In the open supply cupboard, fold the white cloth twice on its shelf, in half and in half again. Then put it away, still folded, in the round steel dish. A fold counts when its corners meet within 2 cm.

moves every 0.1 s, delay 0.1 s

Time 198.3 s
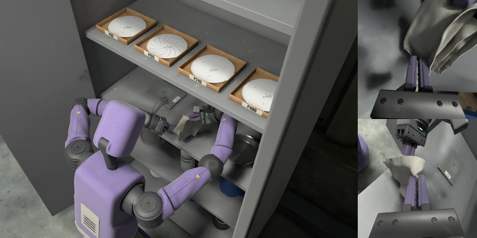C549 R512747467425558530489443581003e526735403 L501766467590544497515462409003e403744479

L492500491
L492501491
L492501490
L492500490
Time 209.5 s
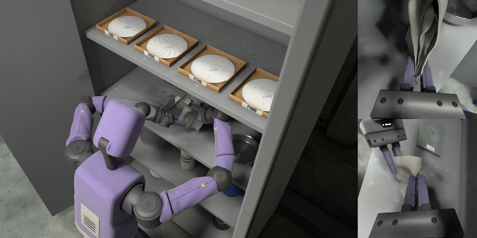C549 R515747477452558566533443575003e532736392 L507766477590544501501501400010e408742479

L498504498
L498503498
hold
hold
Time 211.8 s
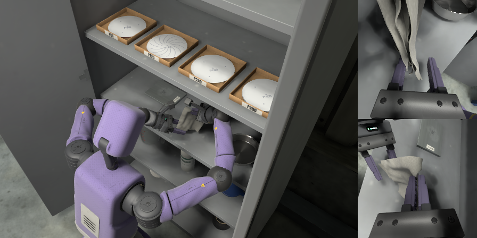C549 R515747477452558566533443575003e532736392 L507768471589545501501500400035e409745479

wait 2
L498498498
L496498498
L495498498
L496497499
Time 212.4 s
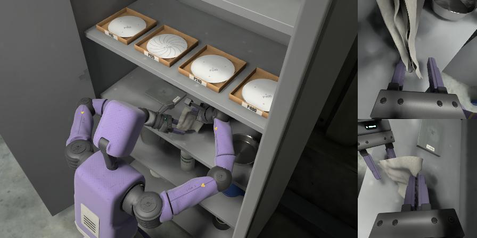C549 R515747477452558566533443575003e532736392 L506768471589545501501500400035e408745479

L496497499
L496498498
L497498498
hold
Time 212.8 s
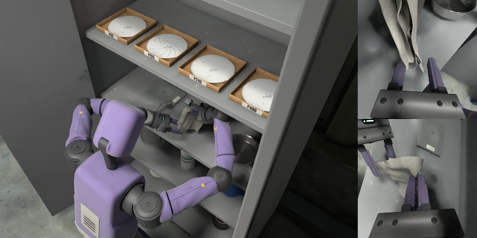C549 R515747477452558566533443575003e532736392 L504767471589545501501500400035e406744479

hold
hold
L499500501500500500476
L499500504
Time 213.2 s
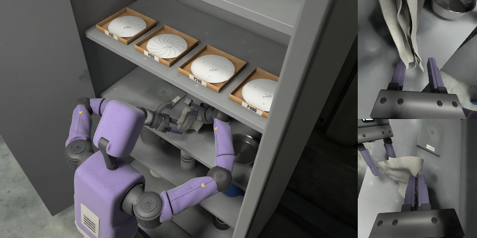C549 R515747477452558566533443575003e532736392 L504767471589545501501500400035e406744479

L499499506
L499499505
L500499503500500500496
hold
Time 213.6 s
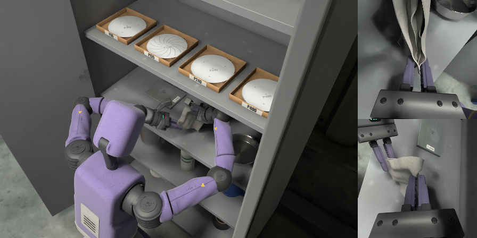C549 R515747477452558566533443575003e532736392 L504767474589545501501500400008e406743479

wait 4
L499500498500500500505
hold
hold
hold
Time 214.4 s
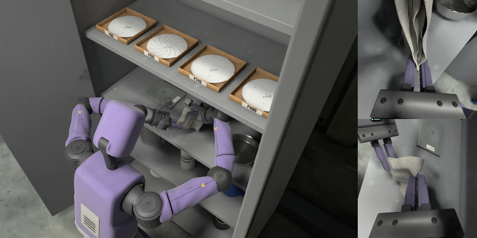C549 R515747477452558566533443575003e532736392 L504767474589545501501500400013e406743479

L500499498500500500496
hold
hold
L499500499501500500497
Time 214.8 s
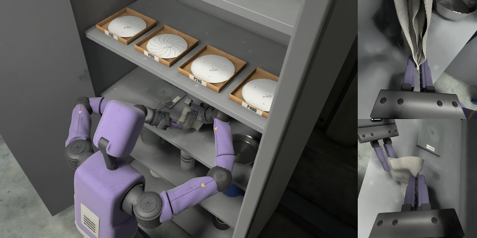C549 R515747477452558566533443575003e532736392 L504767474589545501501500400008e406743479

hold
L499500498
hold
hold
L500499498500500500509
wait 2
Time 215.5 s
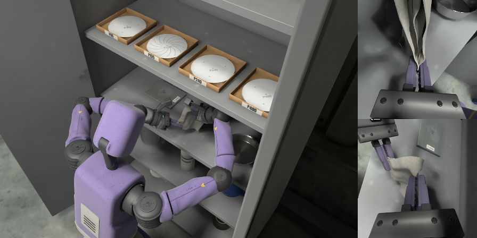C549 R515747477452558566533443575003e532736392 L504767474589545501501500400005e406743479

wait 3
L499500499
L498501499
L498502498
L498503498
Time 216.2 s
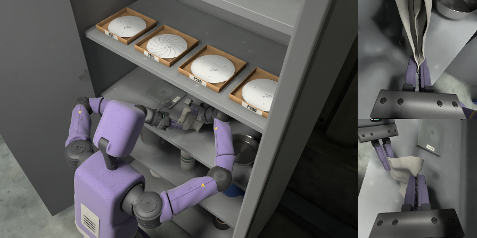C549 R515747477452558566533443575003e532736392 L504768474589545501501500400005e405743479

L498503498
L498502498
L498502498
L498502498
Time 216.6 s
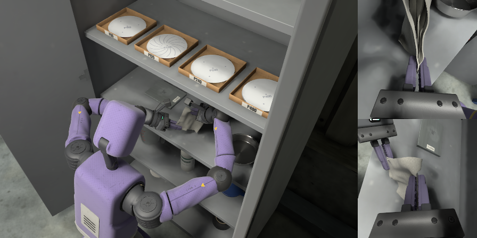C549 R515747477452558565533443575003e532736392 L503769474589545501501500400005e405744479

hold
hold
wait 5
L499500501500500500540
L499499504500500500540
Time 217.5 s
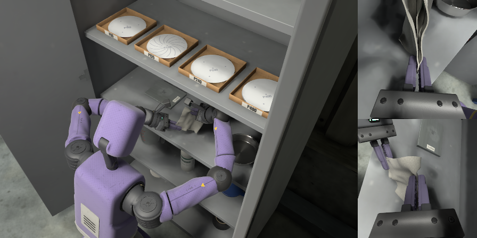C549 R515747477452558565533443575003e532736392 L503769474589545501501500400005e404744479

L500498506500500500540
L500497505500500500540
L500497505
L500498505
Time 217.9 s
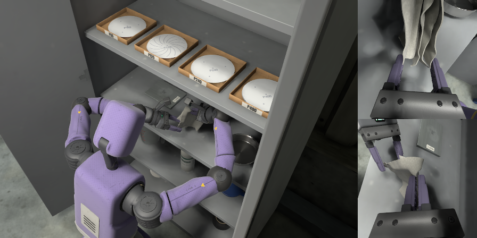C549 R515747477452558566533443575003e532736392 L503769477589545501501500400051e404743479

hold
L499499499
hold
hold
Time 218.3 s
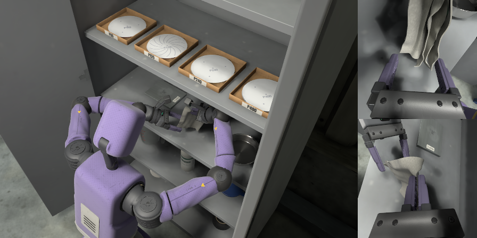C549 R515747477452558566533443575003e532736392 L503768479589545501501500400062e404742479

hold
hold
hold
hold
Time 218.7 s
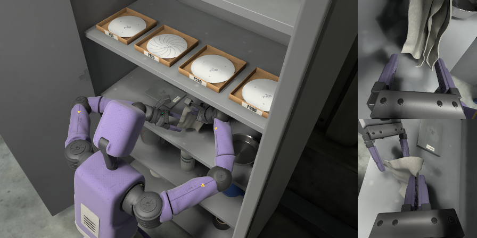C549 R515747477452558566533443575003e532736392 L503768479589545501501500400062e404742479

hold
hold
L502497498
L505494499
L506493499
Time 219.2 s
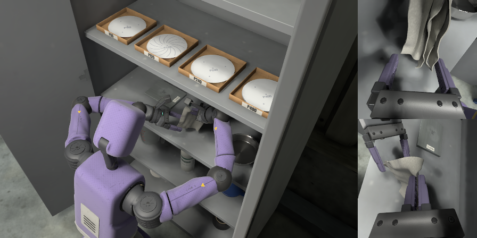C549 R515747477452558566533443575003e532736392 L504767479589545501501500400062e405742479

L505493499
L505494499
L504494498
L502496498
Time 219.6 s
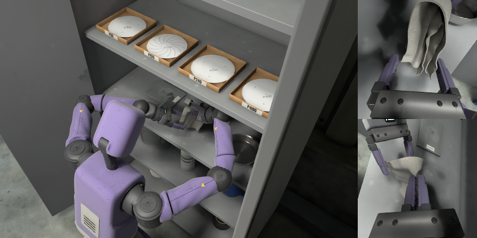C549 R515747477452558566533443575003e532736392 L506765479589545501501500400062e407741479

hold
hold
L503495498
L506491498500500499500
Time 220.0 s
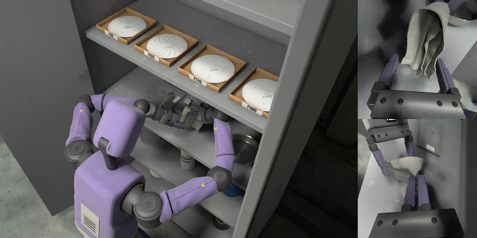C549 R515747477452558566533443575003e532736392 L507764479589545501501500400062e408740479

L507490498500500498500
L507490498500500498500
L507490498500500498500
L507490498500500498500
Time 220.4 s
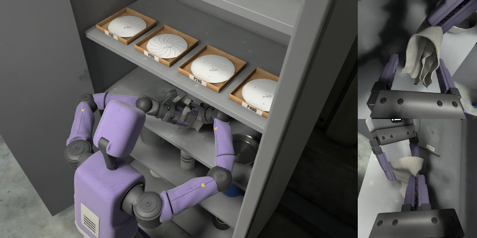C549 R515747477452558566533443575003e532736392 L510760479590543501501500400062e411739479

L507490498500500498500
L507491497501500498500
L504494498
hold
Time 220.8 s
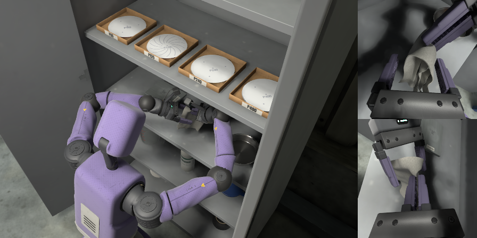C549 R515747477452558566533443575003e532736392 L514756478591541501501500400062e414738479

hold
hold
L499500498500500500472
L499499498
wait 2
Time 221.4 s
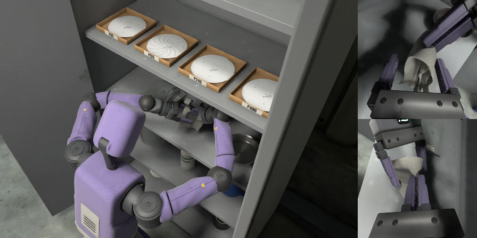C549 R515747477452558566533443575003e532736392 L514756479591541501501500400055e414738479

hold
hold
L498500498
L496500497
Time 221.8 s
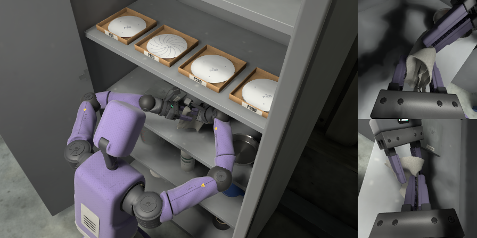C549 R515747477452558566533443575003e532736392 L514756479591541501501500400034e414738479

L495499497
L495499497
L496499496
L496499496
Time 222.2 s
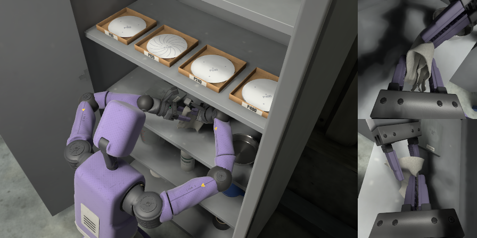C549 R515747477452558566533443575003e532736392 L512756478591541501501500400034e412738479

L496499497
hold
L499499498
hold
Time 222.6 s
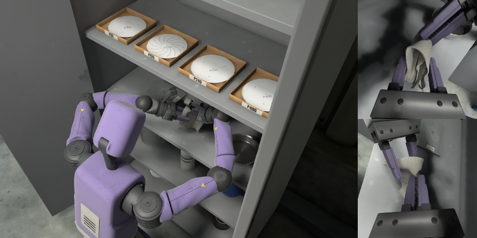C549 R515747477452558566533443575003e532736392 L511755478591541501501500400034e411738479

hold
L498500498500500500482
L497501498
L497501497
L497500497
hold
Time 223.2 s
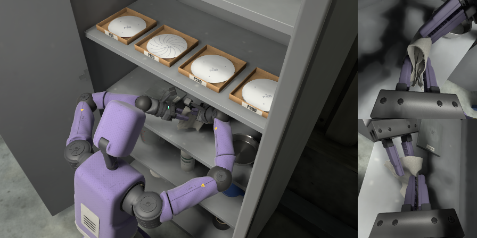C549 R515747477452558566533443575003e532736392 L510756477591541501501500400016e410738479

hold
L499500498
hold
hold
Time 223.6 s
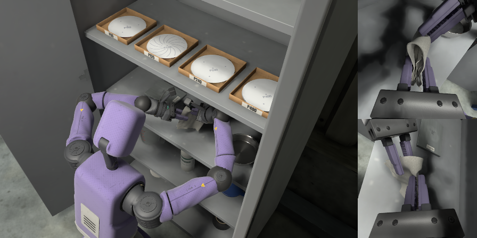C549 R515747477452558566533443575003e532736392 L510756477591541501501500400016e410738479

hold
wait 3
L499499499500500500492
L499499499500500500492
L500499498500500500493
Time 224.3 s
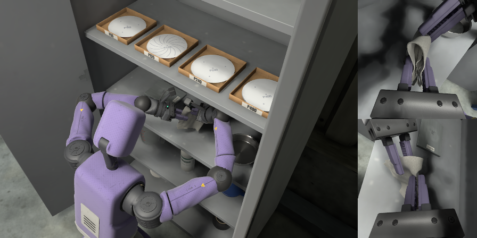C549 R515747477452558566533443575003e532736392 L510756477591541501501500400008e410738479

L500499498500500500504
hold
L499500498500500500497
L499502498
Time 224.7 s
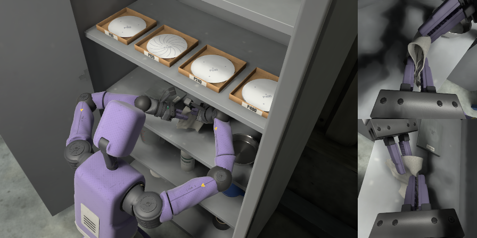C549 R515747477452558566533443575003e532736392 L510756477591541501501500400010e410738479

L499504498
L499506498500500501504
L498506499
L498506499
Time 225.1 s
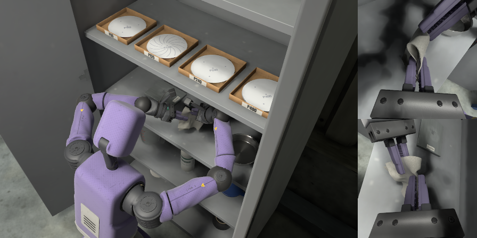C549 R515747477452558565533443575003e532736392 L510758477591541501501500400006e410739479

L498506498500500501500
L498507498
L498506499
L498506499500500501500e503498500
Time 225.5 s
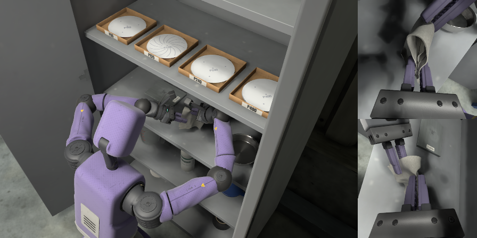C549 R515747477452558566533443575003e532736392 L509761477591542501501500400008e409740479

L498506498e504498500
L498505497e502504501
L497506497e501504501
L498504498500500501500e503502500
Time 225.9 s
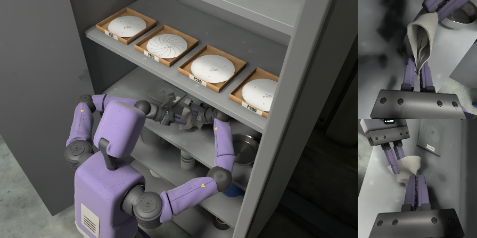C549 R515748477452558565533443575003e532737392 L508764477590543501501500400008e409740479

L499501498e503501500
Le504501500
hold
hold
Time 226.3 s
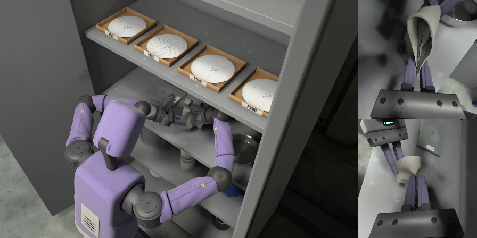C549 R515747477452558566533443575003e532736392 L508765477590544501501500400008e409741479

hold
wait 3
L499502498
L500504498
L500504498
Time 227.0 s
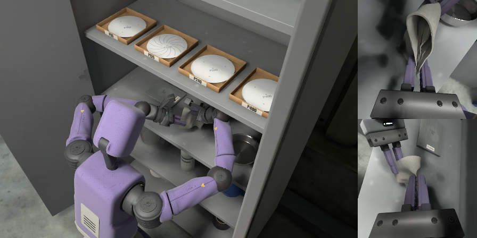C549 R515747477452558566533443575003e532736392 L508765477590544501501500400008e409741479

L500504498
hold
hold
hold
L499500499500500500497
